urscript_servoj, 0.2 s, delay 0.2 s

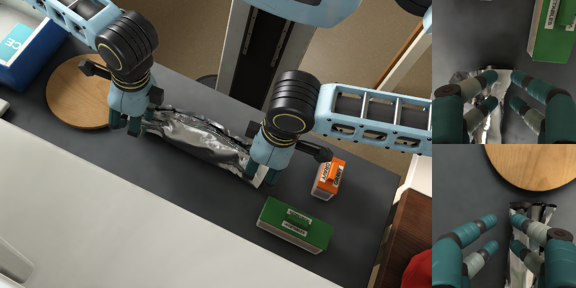R joints 70 43 -77 122 -103 96 71, 379 -116 80, 0 0 -100, -100 -8 0, 14, tips 19 -16 131, 19 15 131, -19 15 131, -19 -15 131. L joints 96 47 -105 128 -93 79 85, 354 129 80, 0 0 -100, 100 8 0, 14, tips 18 15 131, 19 -15 131, -19 -15 131, -19 15 131. Torso joints 656. Base. Camera 721 120 834, -43 -10 -90, -42 90 11
servoj([1.2190, 0.7563, -1.3522, 2.1257, -1.8003, 1.6803, 1.2476]) # right
rq_move(222) # right
set_thumb([0.019, -0.016, 0.131]) # right
set_index([0.019, 0.015, 0.131]) # right
set_middle([-0.019, 0.015, 0.131]) # right
set_ring([-0.019, -0.015, 0.131]) # right
servoj([1.6824, 0.8215, -1.8350, 2.2361, -1.6230, 1.3831, 1.4880]) # left
rq_move(223) # left
set_thumb([0.018, 0.015, 0.131]) # left
set_index([0.019, -0.015, 0.131]) # left
set_middle([-0.019, -0.015, 0.131]) # left
set_ring([-0.019, 0.015, 0.131]) # left
set_torso([0.656])
set_base([0.000, 0.000, 0.0000])

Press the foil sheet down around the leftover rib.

servoj([1.2021, 0.7450, -1.3697, 2.0906, -1.8313, 1.6558, 1.2263]) # right
rq_move(221) # right
set_index([0.019, 0.016, 0.131]) # right
set_middle([-0.019, 0.016, 0.132]) # right
set_ring([-0.019, -0.016, 0.132]) # right
servoj([1.6564, 0.7983, -1.8497, 2.2156, -1.6552, 1.3632, 1.4954]) # left
set_index([0.019, -0.014, 0.130]) # left
set_base([0.000, 0.000, -0.0001])
